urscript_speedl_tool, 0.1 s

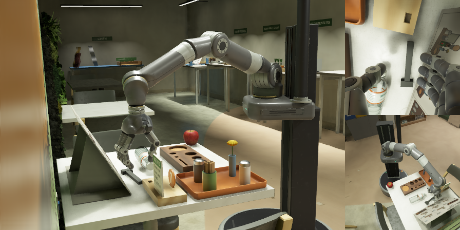R -138 408 1313, 0 100 1, -88 0 -47, 70, tips 0 -48 176, 30 45 178, 0 46 178, -30 46 178. Base. Camera 1214, -1 18 98, 100 3 0

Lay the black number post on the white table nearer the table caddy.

speedl(in_tool([-0.003, -0.005, -0.006, 0.00, 0.00, 0.00]), a=5)
rq_move(137)
set_thumb([0.000, 0.000, 0.000])
set_index([0.000, 0.000, 0.000])
set_middle([0.000, 0.000, 0.000])
set_ring([0.000, 0.000, 0.000])
set_base([0.000, 0.000, 0.00])
